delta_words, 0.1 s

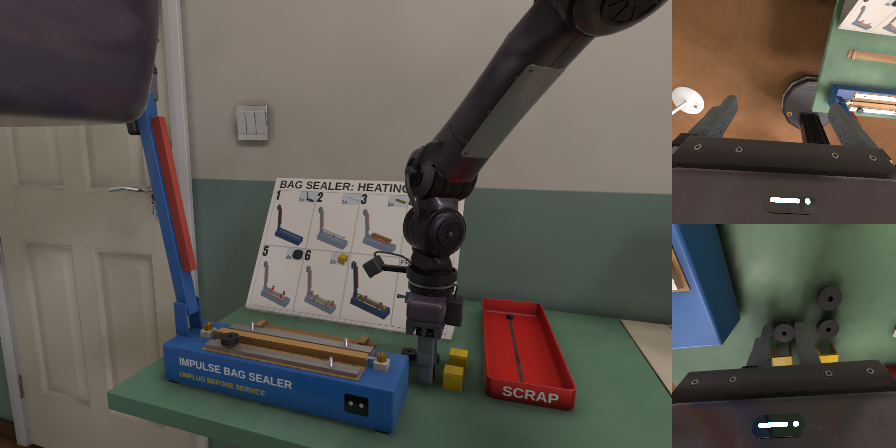R 133 323 573, 0 100 0, 35 0 94, 25. L -387 -60 803, 0 100 0, 94 0 -34, 110. Base. Camera 341, 0 18 98, 100 0 0

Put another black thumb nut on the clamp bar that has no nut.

R right 1 down 1 tipaway 0 close 5 L right 0 B500500500
